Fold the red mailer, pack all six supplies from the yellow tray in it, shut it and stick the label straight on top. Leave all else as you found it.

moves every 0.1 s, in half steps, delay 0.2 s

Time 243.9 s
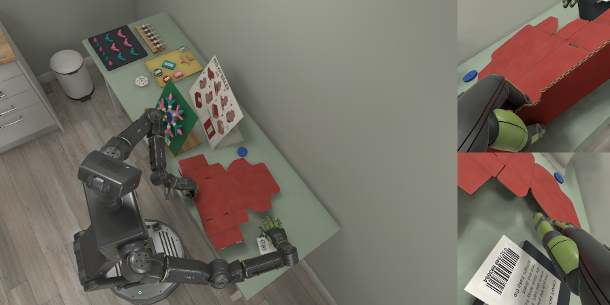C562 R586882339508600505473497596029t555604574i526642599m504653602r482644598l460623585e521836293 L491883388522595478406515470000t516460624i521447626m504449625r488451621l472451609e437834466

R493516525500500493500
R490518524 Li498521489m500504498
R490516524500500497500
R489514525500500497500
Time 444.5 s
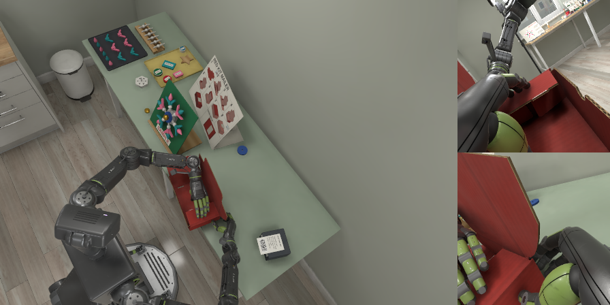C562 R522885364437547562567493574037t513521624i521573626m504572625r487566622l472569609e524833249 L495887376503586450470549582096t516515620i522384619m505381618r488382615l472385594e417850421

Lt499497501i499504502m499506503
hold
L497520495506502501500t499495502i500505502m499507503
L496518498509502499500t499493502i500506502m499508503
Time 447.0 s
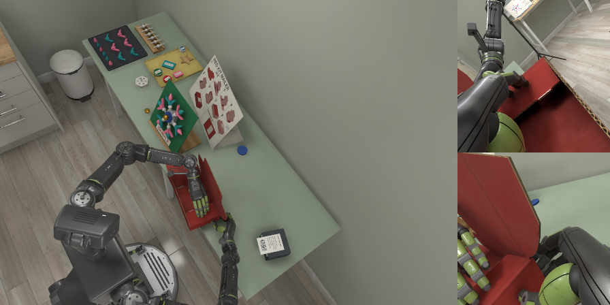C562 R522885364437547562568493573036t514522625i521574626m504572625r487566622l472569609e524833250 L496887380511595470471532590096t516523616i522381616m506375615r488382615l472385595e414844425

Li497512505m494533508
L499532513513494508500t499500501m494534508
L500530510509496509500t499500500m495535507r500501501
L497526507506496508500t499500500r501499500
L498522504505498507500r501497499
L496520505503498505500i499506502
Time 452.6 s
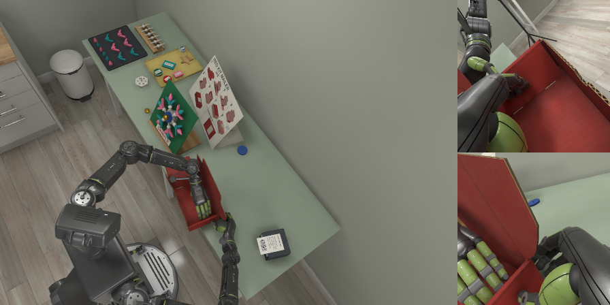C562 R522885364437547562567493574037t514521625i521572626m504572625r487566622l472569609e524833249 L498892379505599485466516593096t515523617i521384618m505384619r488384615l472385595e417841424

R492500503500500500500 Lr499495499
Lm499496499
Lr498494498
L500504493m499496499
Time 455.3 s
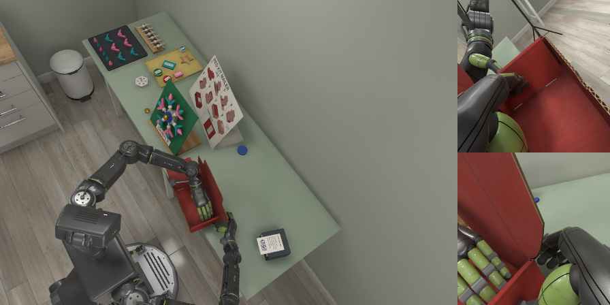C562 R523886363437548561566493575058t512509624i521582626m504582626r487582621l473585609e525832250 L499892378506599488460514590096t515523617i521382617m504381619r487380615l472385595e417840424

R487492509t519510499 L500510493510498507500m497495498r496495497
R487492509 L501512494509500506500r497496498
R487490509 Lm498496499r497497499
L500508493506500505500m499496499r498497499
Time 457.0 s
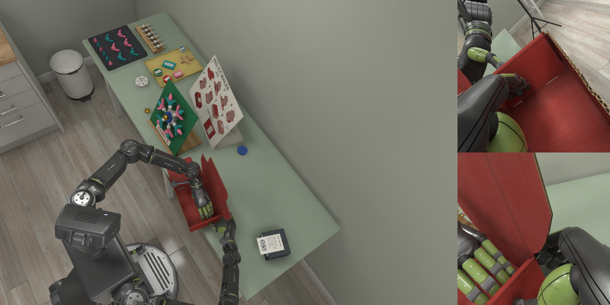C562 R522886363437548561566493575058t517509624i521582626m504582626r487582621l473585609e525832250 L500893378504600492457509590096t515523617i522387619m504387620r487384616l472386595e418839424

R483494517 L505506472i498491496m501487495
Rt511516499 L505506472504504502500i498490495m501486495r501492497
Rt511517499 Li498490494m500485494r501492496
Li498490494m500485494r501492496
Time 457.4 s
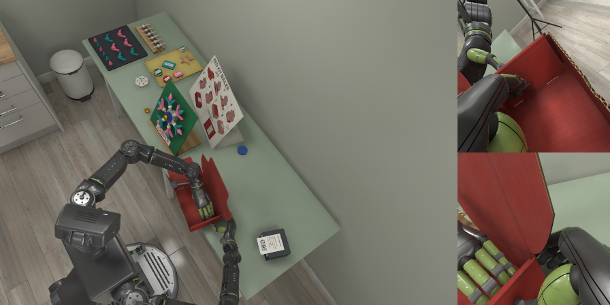C562 R522886364436548560566493575058t515509624i521582626m504582626r487582621l473585609e525832250 L500893377504600491457509590096t515523617i522388620m504387621r487384616l472386595e419839424

Rt511518499 L504504478i498491495m500485494
R484496516t511519499 Li499493496m500485494
Rt511518498 Li500498499r500499499
Rt511519498
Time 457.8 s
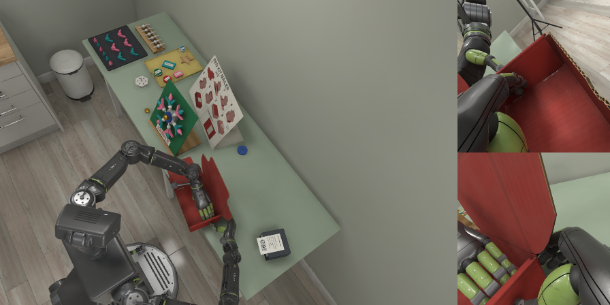C562 R522886364436548560566493575058t516509624i521582626m504582626r487582621l473585609e525831251 L501894376504600491457510590096t515523617i520380616m504384620r488379614l472386595e419840423

Li500499499m500485493r499500500
Rt510519498 L501502480
Rt510520498 L502504482i501500500r499501501
R486498515 L502506482
Li501501500r500502501
R487498516t510520498 L502506482i500501500m499484492
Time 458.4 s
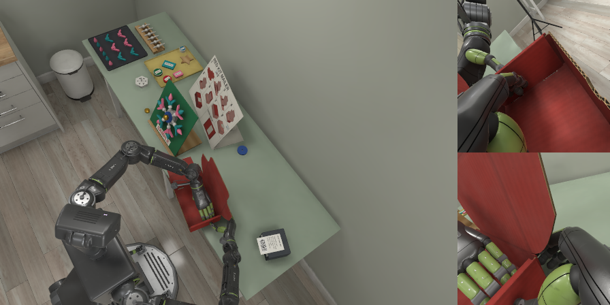C562 R522886364436548560566493575057t515510624i521582626m504582626r487582621l473585609e525832251 L501894376504600491457510590096t515523617i521381616m505384620r487380614l472386595e419840423

Rt510521498 Li500502501
Lm499483492r500501500
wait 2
R488498514t509522498 L501504484m499483492
R488498511 L500502486m499482492
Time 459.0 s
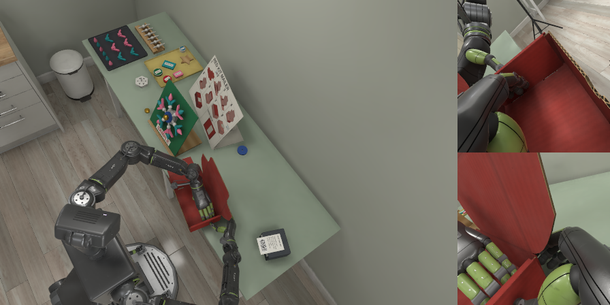C562 R522886364436548560566493575057t516510624i521582626m504582626r487582621l473585609e525832251 L501894376505599491457510590096t515523617i521383617m505384619r487382615l472386595e419840423

R490498510 L500500490
R493496507 L498500494505502504500m499483493
R495496506 L498498497m499485493
R495494503i500497499 L496496498
R495494503t507517497 L494494499m501490494
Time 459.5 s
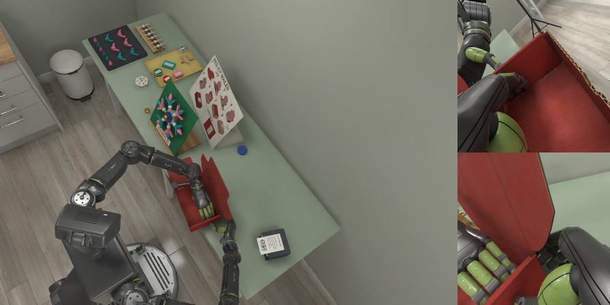C562 R522886363436547560566493575055t516513625i521584626m504582626r487582621l473585609e525832250 L500894377504600491457509590096t515523617i521383617m503379618r487382615l472386595e419840423

R495494503t506514498i499495500 L494494499m502493496
R495496503t504513498i499494500 Lm503496497
Rt503510498 Lm503498498
Rt502508499i500494500 Lm503499499
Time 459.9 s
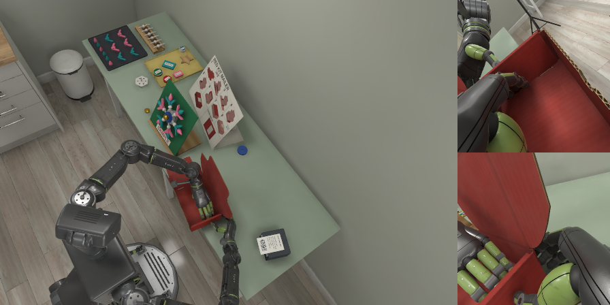C562 R522886363436547561566493575051t519518624i521585625m504582626r487582621l473585609e524832249 L500894379503600493457508590096t515523617i521383617m501374616r487382615l472386595e419839424

Rt502507499 Lm503499500
Rt501505499 Lm503500500
R499496498t501504499 Lm502500500
R501496494t500501500i500498500m500501500r500501500l500501500 L496496498t500499501m500501500r500501501l500501501
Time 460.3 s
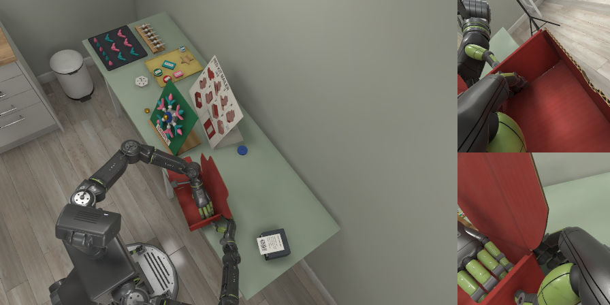C562 R522886363437547561567493574048t518519624i521582625m504582626r487582621l473585609e524832249 L500894379503600493457508590096t515523617i521383617m504377616r487382615l472386595e419839424

R505496487t500499500 L494494502t500496502i500502501m499503501
R508498477t499496500i500502500 L493492507t500490503i500505502m499506501
R508498470t497492500i500504500 L493492510t500484505i500508503m499507502
R507496465t497492500 L493492510t500504499i500500501m499503503r500501501l500501501
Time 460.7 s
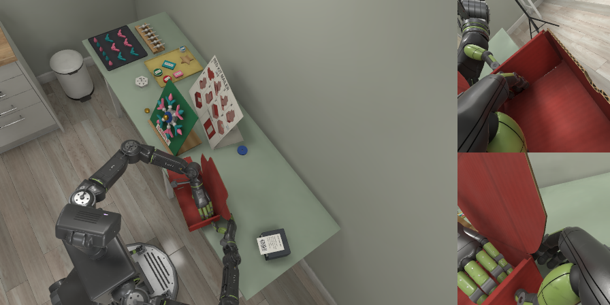C562 R523885362437547562567493574046t518520624i521579625m504583626r487583621l473586609e524832248 L499894379503600493458508590096t515522618i521383617m505379617r487383616l472386595e419839424

R503496463500498497500 L494490509t500505499i500496499m500498500
R493496466499496496500 L496488508t500499500i500501500m500501500r500502501l500501501
R479492471498494494500 L495484511t500502499i500501500m500501500
R469488473497490490500i500499500l500499500 L493482510499500498500t500495501i500505502m500504502r500502501l500502501
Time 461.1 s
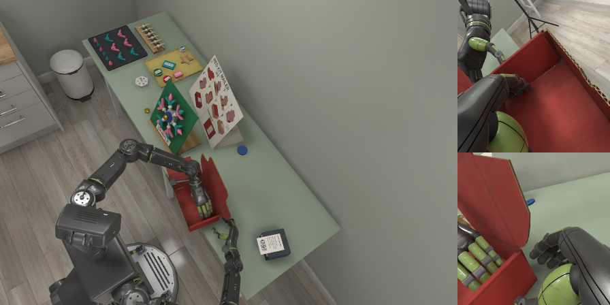C562 R525885355437547562567492574056t516512624i521583625m504583626r487583621l473586609e523830242 L498892381503600493458507590096t515518620i521386619m504384620r488384616l472387596e417838425

R462486478497488485500 L491480511t500502500i500497499m500498500
R462484481497486485500t500501500m500499500r500499500 L491480511497500500500t500494502i500501500m500500499r500502501l500501501
R465484485496484483500 L493480510t500502499i500498499m500499500
R473484492496482481500t500502500l500499500 L493480510t500494502i500503502m500503502l500501501
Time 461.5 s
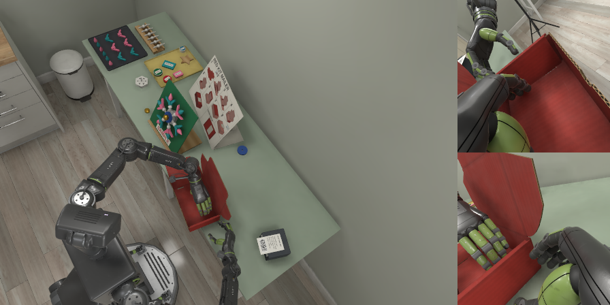C562 R519884349437553557561489578057t515511624i521582625m504583626r487583621l473585609e522827237 L497889383503600493458508590096t515515620i521389620m504386620r488386617l472389598e416837426

R477482499495480479500t500501500 L491478511499500498500t500504499i500500501m500503503r500501501
R481478504494480477500t500501500i500499500m500499500 L489478513t500503500i500502502m500504503r500502501l500502501
R483476504495478476500 L489478513496500498500t500499500i500501500m500501500
R486478505495478476500t500501500r500499500 L489478513496498498500t500489503i500505502m500503500l499501501
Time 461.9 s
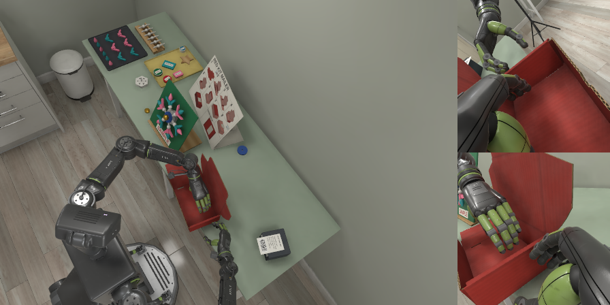C562 R514881346438563547549484586055t515512624i521582625m504582626r487583621l473584609e522820237 L496885385504600491458510590096t515513621i521389621m504387621r488387618l472390598e414835427

R488478504494478477500 L486478512496498498500t500499500i500501500m500501500r500501501
R490478503494480477500t500501500m500499500l500499500 L486478512496498498500t500495501i500503501m500503501r500501501l500502501
R488476504495480476500i500499500 L486476515494496499500t500504499i500498499m500498500r500501501
R485476503495478476500t500501500r500499500 L486476515494496499500t500493502i500503501m500501500r500502501l500501501
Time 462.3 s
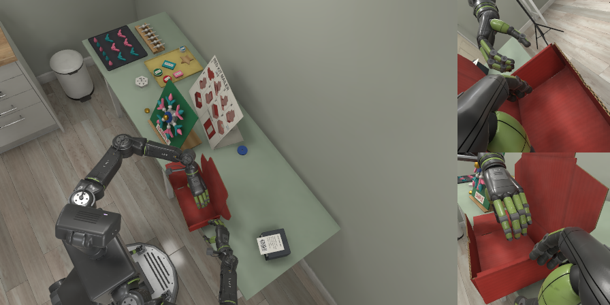C562 R511877347444575535531480593054t516513624i521581625m504581626r487582621l473584609e522809243 L494880388505599489457513590096t515509623i521392622m504390622r488389619l472391599e410834428

R486480505494478477500 L485476513496496498500t500505499i500497499m500498500
R487484509494480477500 L485476513495496496500t500494502i500502501m500502501l500501501
R486488512495480476500t499500500 L485474513495496496500t500505499i500499501m500502502
R489490515495478476500i500499500e495474535 L482478513496496498500t500503500i500501502m500503502r500501501l500502501
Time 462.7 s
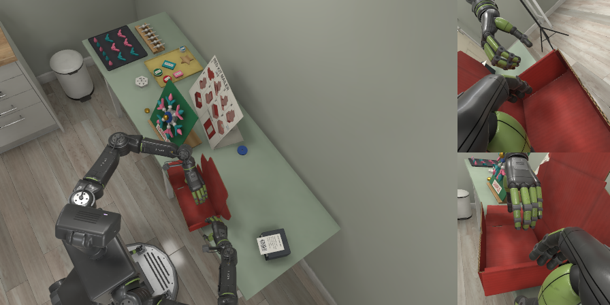C562 R509873347454585524512480597052t516513624i521581625m504581626r487581621l473583609e522800248 L491876391507599485455516588096t515508623i521392622m504390622r488391620l472393600e406833430

R490494517495478476500e496476540 L479480512496496498500t500503499i501500500m499500500
R490494517495480476500 L478484513496496498500t500492502i500505501m500502500
R490494514495480476500 L477486516496496498500t500501500i500502501m500501501
R490496514494480477500t500501500m500499499r500499500l500499500 L473490517494496499500m500499500r500501500
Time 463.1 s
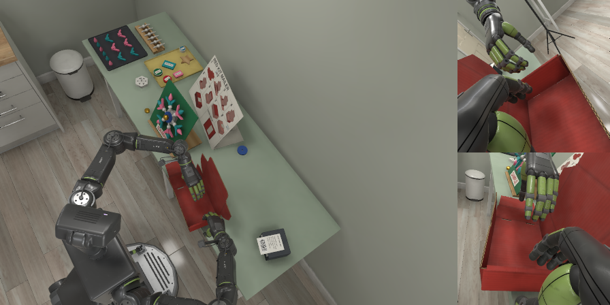C562 R507872350466593514494483598052t515514624i521580625m504581626r487581621l473583609e520793256 L488871394510598482453520586096t515512623i521391623m504392624r488392621l472395602e401832431

R490496514494480477500m500499500 L470490516496496498500t500501500i500499500m500502501
R490496514495478476500 L470492516496496498500t500501500i500499500m500501501l500501501
R490496514495478476500 L472494512496496498500m500501501
R490496514497480478500 L474494511496496498500l500500501
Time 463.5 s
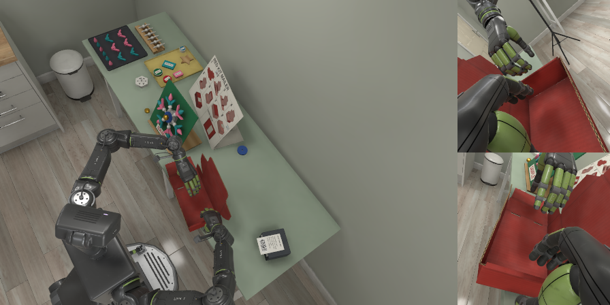C562 R506871353482598506476490597051t515514624i521580625m504580625r487580621l473582609e518786265 L483869398512597479450524584096t515512623i521395624m504392624r488393621l472395602e393832433

R493498510497484482500 L477494509
R493498507498488487500 L483496507497498500500i500498499
L492498503
L497498500
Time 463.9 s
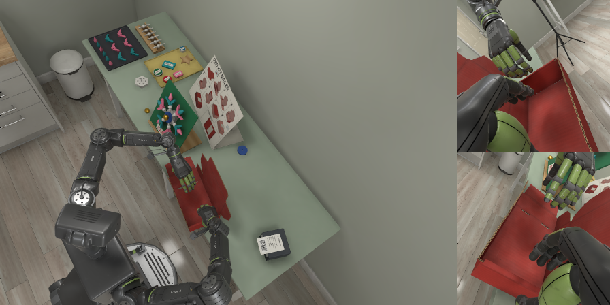C562 R505871357497600501461498592051t515514624i521580625m504580626r487580621l473582609e514780273 L477868401514596477449527581096t515512623i521396625m504393625r488393621l472397603e387832433

R500498497500500500500
hold
hold
hold
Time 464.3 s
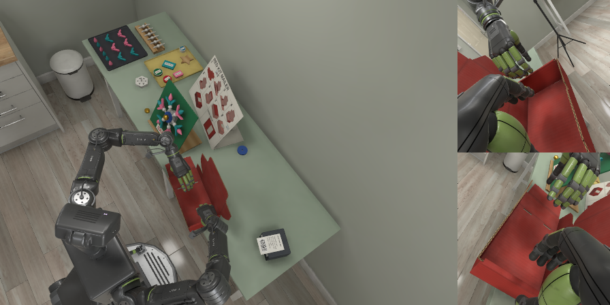C562 R505871357500600500459500591051t515514624i521580625m504580626r487580621l473582609e513780274 L476868401514596476448528581096t515512623i521398625m504393625r488393621l472397603e385832433

R499498496
R501498494
hold
hold
hold
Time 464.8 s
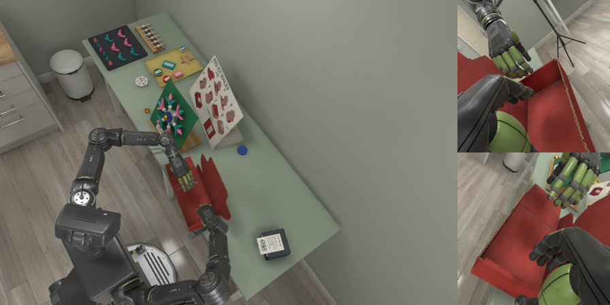C562 R505871357500600500459500591051t515514624i521580625m504580626r487580621l473582609e513779274 L476868402514596476448528581096t515512623i521398625m504393625r488393621l472397603e385832433

R499506498r500498500l499498500
R499518498t500507500i500496500m500498500r500494500l499495500
R499528498500502500500t500504500i500495500m500495500r500496500l500496500
R499532498t500504500i500495500m500495500r500495500l500495500
R499532498t500503500i500495500m500494500r500496500l500496500
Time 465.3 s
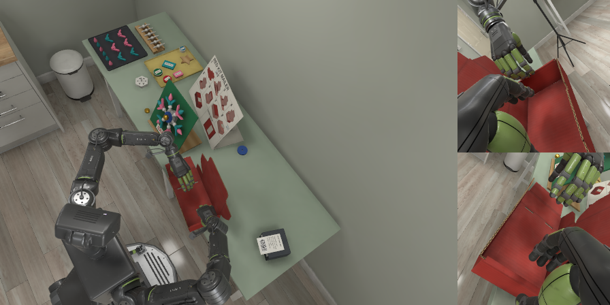C562 R505874357500600500459500591046t515518624i521578625m504578626r487576621l472578609e514781275 L476868402514596476448528581096t515512623i521398625m504393625r488393621l472397603e385832433

R499532498t500503500i500495500m500494500r500495500l500495500
R499530498t500503500i500495500m500495500r500496500l500496500
R499528496t500503500i500495500m500496500r500496500l500496500
R499524496t500503500
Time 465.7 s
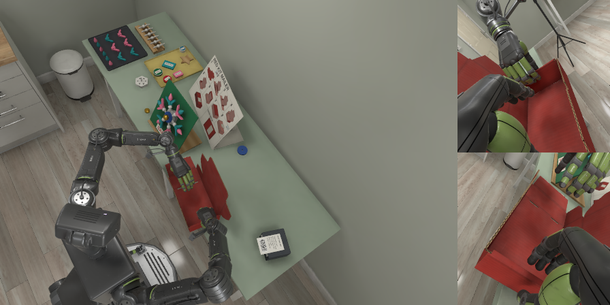C562 R505881357500600500459500591035t515521624i521571625m504571626r487571621l472573609e516785277 L476868402514596476448528581096t515512623i521398625m504393625r488393621l472397603e385832433

R500516497t500504500
Rt500505499i500497499m500498499
R500500497t501511498i500494499m500496499
Rt500501500i500499500m500499500
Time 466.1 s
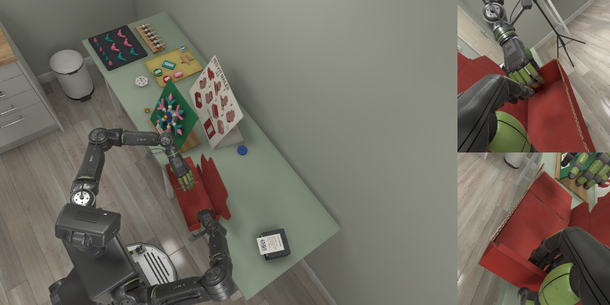C562 R505886357500600500459500591028t515525624i521567625m504568626r487568621l472570609e517788279 L476868402514596476448528581096t515512623i521398625m504393625r488393621l472397603e385832433

Rt500504500i500498500m500499500
Rt499500502i500497501m500496501r500496500l500495500
hold
Rt500503500i500496500m500495500r500496500l500495500
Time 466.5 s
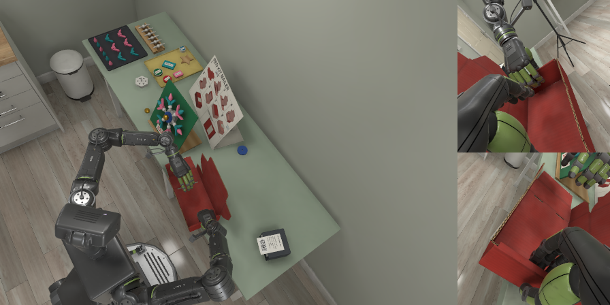C562 R505886357500600500459500591019t516531624i521563625m504565625r487568621l472570609e518788279 L476868402514596476448528581096t515512623i521398625m504393625r488393621l472397603e385832433

Rt500506500i501494500m500494500r500496500l500495500
Ri501494500m500494500r500496500l500495500
Rt500504500i500494500m500494500r500496500l500495500
Rt500505499i499496499m500498499r500491500l500491500
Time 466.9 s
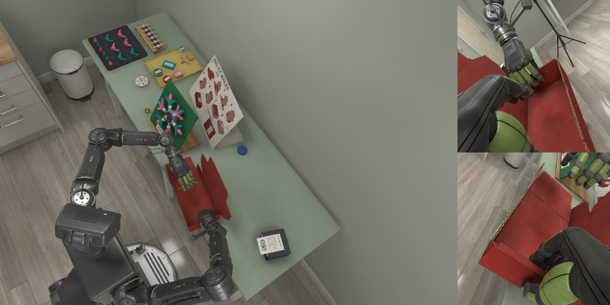C562 R505886357500600500459500591009t515534625i521558626m504558626r487562621l472563609e518788279 L476868402514596476448528581096t515512623i521398625m504393625r488393621l472397603e385832433

Rt501516494i499492496m500496497r500491500
Rt503526489i499487494m500494496
Rt503529487i499486494m500494497r501496498
Ri499484493m501493497r501495498l501498499
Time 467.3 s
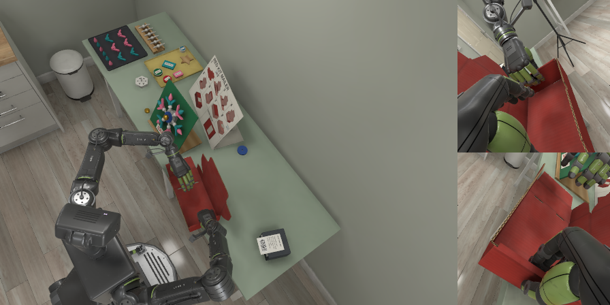C562 R505886357500600500459500591005t515536625i521555625m504556625r487555622l472554610e518788279 L476868402514596476448528581096t515512623i521398625m504393625r488393621l472397603e385832433

R500498497r501496498
R507498493500498500500i499483493r500497499
R516496488500494500500
R526496481500488500500
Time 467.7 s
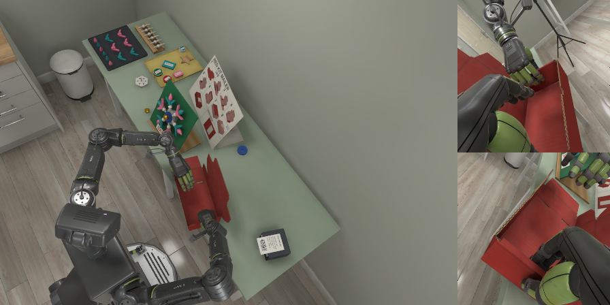C562 R505886357500600500459500591004t516537624i521556626m504555625r488554622l473552609e518788279 L476868402514596476448528581096t515512623i521398625m504393625r488393621l472397603e385832433

R530498476500486500500e519532464
R531498475500484500500e519540462
R534496476500484500500e518540463
R534496476500484500500e517540468
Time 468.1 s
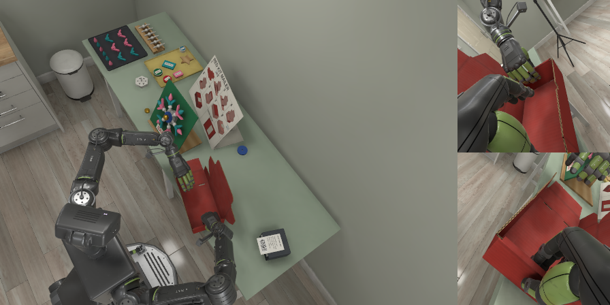C562 R511886353500600500451500587004t516537624i520557626m505555625r487553622l473552609e520793274 L476868402514596476448528581096t515512623i521398625m504393625r488393621l472397603e385832433

R534498478500484500500e515540472
R534502478500484500500e511540480
R535500480500486500500t501526488m500494497r501497499e508532487
R533498481500486500500
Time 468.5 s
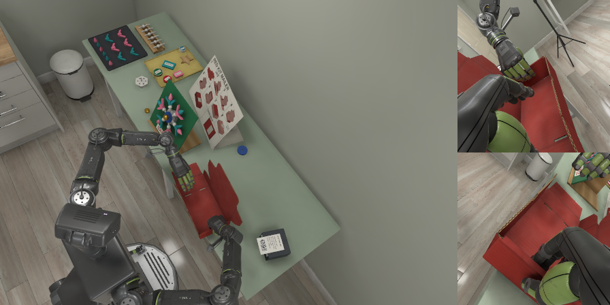C562 R518886349500600500441500581004t516538624i520557626m505555625r487553621l473552609e524801266 L476868401514596476448528581096t515512623i521398625m504393625r488393621l472397603e385832433

R534496483500484500500
R533498484500484500500
R530498484500484500500
R522498487499488498500
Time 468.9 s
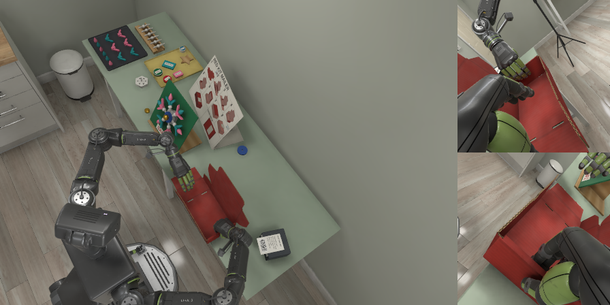C562 R526886345499600500432499573003t516538624i520557626m504555625r488553621l473552609e525807264 L476868401514596476448528581096t515512623i521398625m504393625r488393621l472397603e385832433

R515498490499492498500t500526488i500481492
R507498493
R502498496500498500500
hold
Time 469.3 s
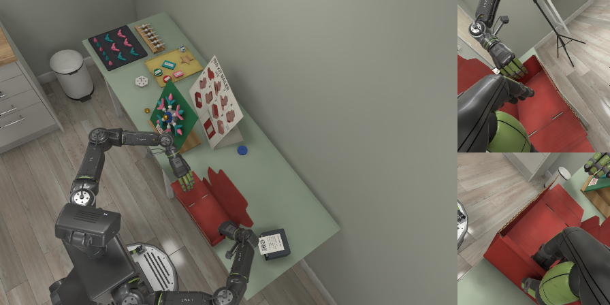C562 R531886342500600500426500568004t516538624i521557626m504555625r488553621l473552609e526809265 L476868401514596476448528581096t515512623i521398625m504393625r488393621l472397603e385832433

hold
hold
Rt499526488i498482492m500495498
hold
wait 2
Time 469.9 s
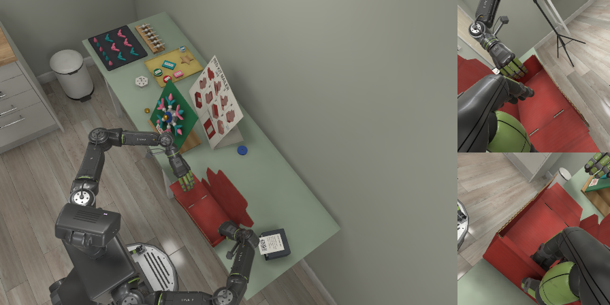C562 R531886342500600500426500567004t516538624i521557626m504555625r488553622l473552609e526809265 L476868401514596476448528581096t515512623i521398625m504393625r488393621l472397603e385832433

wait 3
Rt499525489i501481492r500496498
hold
R499498498502498499500
R498498497502496499500
R499498496500496500500
R499498496500494500500
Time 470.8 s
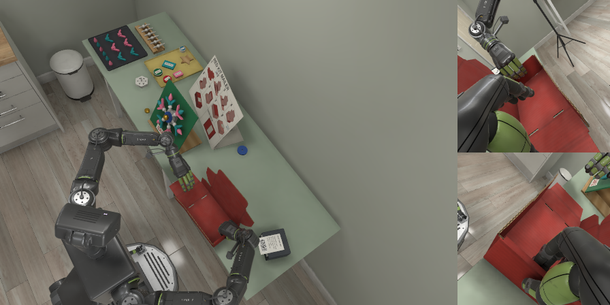C562 R531886342500600500426500567004t515538624i518557626m504555625r487553621l473552609e526809265 L476868401514596476448528581096t515512623i521398625m504393625r488393621l472397603e385832433

R498498497500492500500
R496496498500492500500
R498496497500494500500
R498496497500496500500
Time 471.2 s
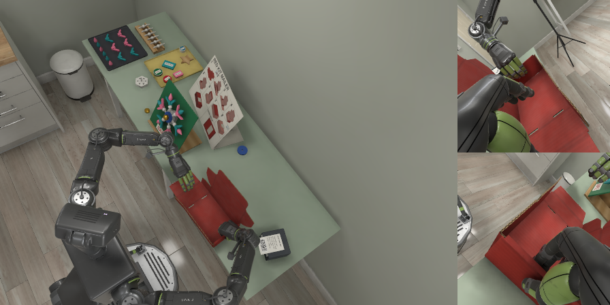C562 R531886342500600500423499563003t515538624i518557626m504555625r487552621l473552609e526810265 L476868401514596476448528581096t515512623i521398625m504393625r488393621l472397603e385832433

R498498497t498525488i502480491r501498499
hold
hold
L500504490503500500500i500497499m500501500r500501500
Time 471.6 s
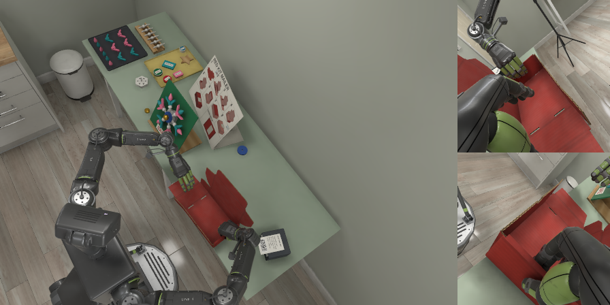C562 R531886342499600500421499561003t515538624i517557626m504555625r487551621l473552609e526810266 L476868401514596476448528581096t515512623i521398625m504393625r488393621l472397603e385832433

Ri503479491r500499500 L503512480506500501500t500499500m500502500l500499500
L507522468508500504500i500498499
Rt498525489i502480492m500496499 L509528461509500506500t500498501r500501500
Ri498485494r500497498 L510530459508500504500m500501500
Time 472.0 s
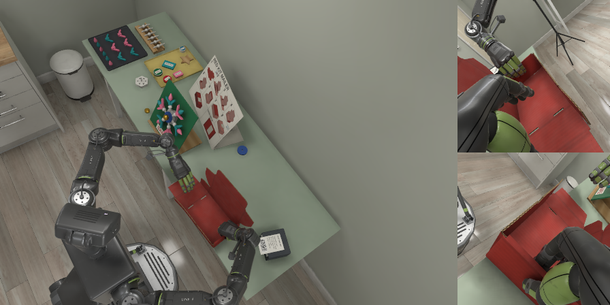C562 R531886342500600500421499561004t515537624i518557626m504555625r488552621l473552609e526810266 L477869400514597478448526581096t515512623i521397625m504394625r488394621l472397603e386832433

Ri496491496 L508530463508498504500i500497499
Rt499529488i494494498m501498499 L505528472l500501500
Rt501528488i498488495m501497498l502498499 L502526482503500500500
Ri498485494m501495498 L500528486l500501501
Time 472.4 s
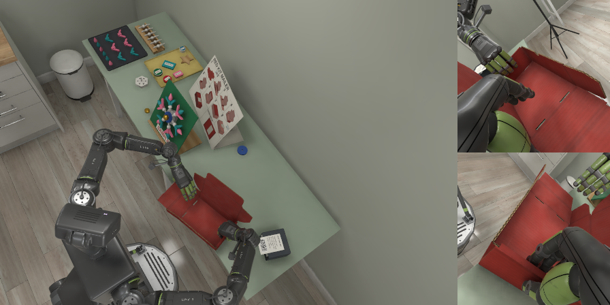C562 R531886342500600500421499561004t513535624i523554625m503555626r487554622l472553609e526810266 L479876392510598484447519582096t515510624i521400626m504395625r488395621l472396602e390833433

Rt501525489i498483493m500494497 L498530487l500501501
L496528488
L495524489l500499500
L493514490500500500500
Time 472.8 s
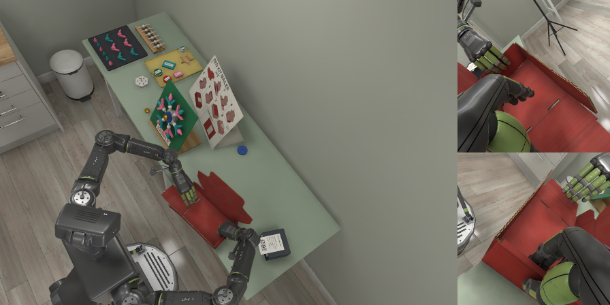C562 R531886342499600500421499561004t514537624i523557626m504556626r487554621l473553609e526810266 L479883389509598485447517583096t515510624i521398626m504396625r488395621l472397603e391835432

L490506490
L487500489
L487500489
L489500491
